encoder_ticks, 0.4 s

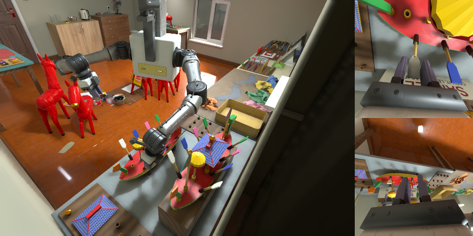R joints 80 42 -65 108 -79 100 150, 473 -158 1080, -13 24 -96, -99 -14 10, 20. L joints 84 25 -98 49 103 -78 92, 684 232 907, -6 -17 -98, -94 34 0, 33. Torso joints 322. Base. Camera 1121 453 1552, -76 -19 -62, -27 96 4
2953,2525,1308,3282,1150,3181,3759,20,3003,2332,938,2605,3224,1157,3097,33,322,0,0,2048

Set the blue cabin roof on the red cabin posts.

2953,2525,1308,3282,1149,3181,3759,20,3008,2337,944,2608,3227,1151,3096,34,322,0,0,2048
